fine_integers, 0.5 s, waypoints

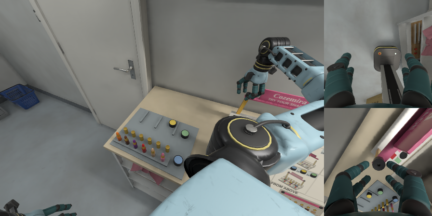R 103 -711 218, 0 0 -100, -83 56 0, 36, tips 19 -26 131, 19 26 131, -19 26 131, -19 -26 131. L 383 149 62, 0 0 -100, 0 -100 0, 112, tips 19 66 131, 19 -66 131, -19 -66 131, -19 66 131. Base. Head -50 45. Camera 104 -65 613, 45 -55 -70, -77 -64 0
10274,-71051,21783,14713,-27734,39,3598,1898,-2616,13125,1857,2602,13124,-1857,2558,13098,-1857,-2554,13073,38283,14939,6160,-31407,1,38,11170,1857,6612,13103,1857,-6615,13100,-1857,-6615,13101,-1857,6615,13100,0,0,0,-8796,7779

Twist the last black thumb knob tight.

9307,-70686,21845,21564,-22836,36,3644,1898,-2601,13125,1857,2609,13118,-1857,2594,13104,-1857,-2578,13065,38294,14937,6163,-31410,2,31,11170,1857,6612,13103,1857,-6615,13100,-1857,-6615,13101,-1857,6616,13100,7,3,0,-8803,7779
